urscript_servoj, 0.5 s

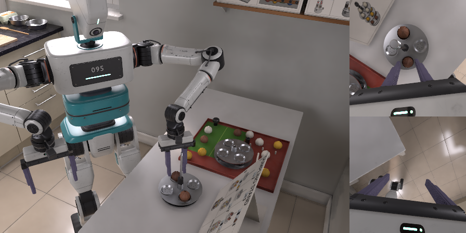R joints 112 55 -115 116 -82 78 -124, 408 -251 938, 0 0 -100, 1 -100 0, 128. L joints 100 44 -119 110 -98 62 58, 455 200 850, 14 -2 -99, -16 -99 0, 51. Torso joints 368. Base. Camera 1292 -236 1758, -74 37 -56, 44 90 2
servoj([1.9468, 0.9670, -2.0138, 2.0161, -1.4308, 1.3673, -2.1623]) # right
rq_move(0) # right
servoj([1.7503, 0.7750, -2.0837, 1.9278, -1.7125, 1.0886, 1.0158]) # left
rq_move(153) # left
set_torso([0.368])
set_base([0.000, 0.000, 0.0000])

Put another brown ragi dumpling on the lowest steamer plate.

servoj([1.9483, 0.9673, -2.0132, 2.0168, -1.4303, 1.3679, -2.1619]) # right
servoj([1.8956, 1.0027, -2.0523, 2.0779, -1.5923, 1.2636, 1.0318]) # left
rq_move(147) # left
